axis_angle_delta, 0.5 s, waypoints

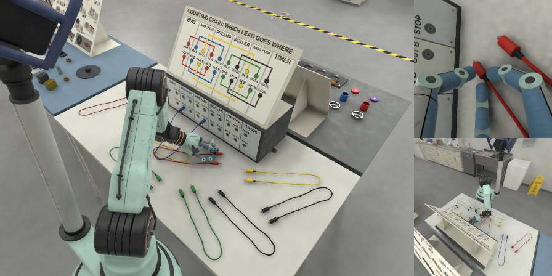R 481 145 16, 57 -62 -54, -36 40 -84, 16, tips 0 -19 146, 14 6 145, -14 6 145. Base. Camera -130 -355 925, 52 46 -72, 66 -75 0

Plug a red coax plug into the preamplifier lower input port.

position: 0.0 0.0 -0.1; rotation: 0.56 0.40 -0.73 0.4; gripper: 0.0; thumb: 0.0 -0.1 0.0; index: -1.8 -0.9 -1.1; middle: 1.8 -0.8 -1.1
base: -0.1 0.0 0.0
